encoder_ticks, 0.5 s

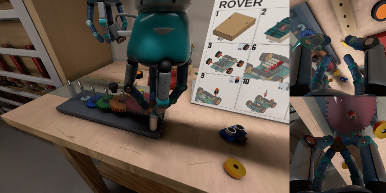R joints 84 5 -67 96 80 -98 164, 299 87 84, -1 0 -100, 51 -86 0, 19, tips 0 -17 123, 17 0 123, 0 15 123, -15 0 123. L joints 79 71 -60 112 -81 96 89, 426 284 174, 0 0 -100, 86 50 0, 36, tips 0 25 123, 24 0 123, 0 -25 123, -25 0 123. Torso joints 403. Base. Head 26 33. Camera 157 39 195, 75 37 -55, 44 -90 0
3007,2107,1283,3143,2962,928,3919,19,0,-17,123,17,0,123,0,15,123,-15,0,123,2945,2859,1362,3322,1129,3140,3060,36,0,25,123,24,0,123,0,-25,123,-25,0,123,403,0,0,2048,2344,2424

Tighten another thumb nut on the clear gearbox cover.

3008,2107,1284,3142,2963,927,3918,34,0,-25,123,23,0,123,0,25,122,-24,0,122,2945,2859,1362,3322,1128,3140,3059,36,0,25,123,25,0,123,0,-25,123,-24,0,123,403,0,0,2048,2344,2424
